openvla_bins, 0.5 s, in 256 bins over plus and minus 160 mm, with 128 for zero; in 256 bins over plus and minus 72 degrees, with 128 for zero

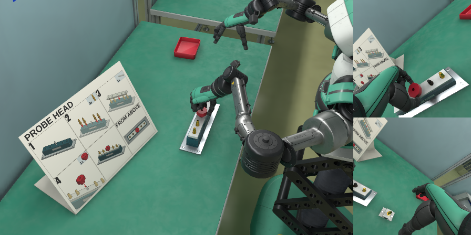R 205 -280 1418, 0 70 71, -92 -28 28, 96, tips 15 -12 123, 21 106 124, 4 106 125, -13 107 122, -28 104 102. L 90 -26 1355, 0 69 72, 95 24 -22, 25, tips 15 -18 125, 14 -72 126, 7 -45 63, -10 -43 56, -22 -42 51. Base. Camera 1036, 0 -70 -71

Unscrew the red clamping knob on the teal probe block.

128 128 128 128 128 128 255 128 128 128 128 128 128 128 128 128 128 128 128 128 128 128 128 128 128 128 128 128 79 128 130 128 128 124 128 128 129 136 128 129 134 128 130 133 128 128 128
